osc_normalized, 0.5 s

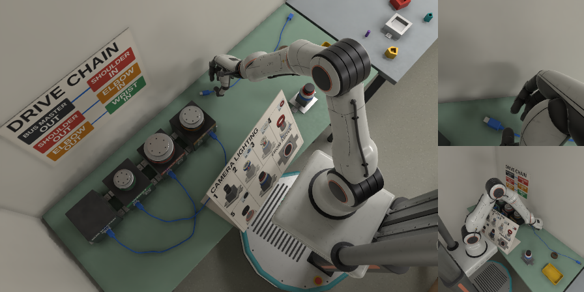R 651 -149 46, 18 38 -91, 78 -61 -11, 17, tips 24 40 155, 25 93 157, 9 62 105, -14 57 93, -30 55 84. Base. Camera 233 398 1245, 20 -27 -94, -82 -57 -1

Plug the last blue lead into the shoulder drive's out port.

[0.087, 0.098, -0.150, 0.008, -0.009, -0.044, 0.76, 0.000, 0.000, 0.000, 0.000, 0.000, 0.000, 0.000, 0.000, 0.000, 0.000, 0.000, 0.000, 0.000, 0.000, 0.000, 0.000, 0.000, 0.000]
